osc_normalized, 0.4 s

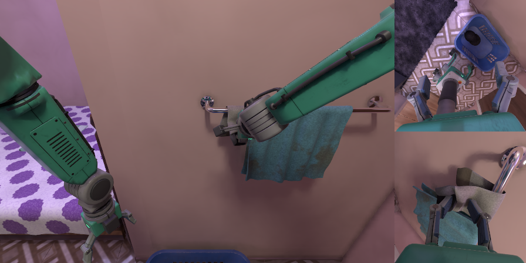R 655 -136 1104, 82 -1 -57, 57 -1 82, 35. L 434 236 874, 0 -1 -100, 81 -59 0, 116. Base. Head 0 30. Camera 135 1 1397, 86 0 -50, 0 -100 0

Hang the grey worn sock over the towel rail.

[-0.217, 0.009, -0.015, 0.000, 0.000, 0.000, 0.40, 0.000, 0.000, 0.000, 0.000, 0.000, 0.000, -0.99, 0.000, 0.000, 0.000, 0.000, 0.000]
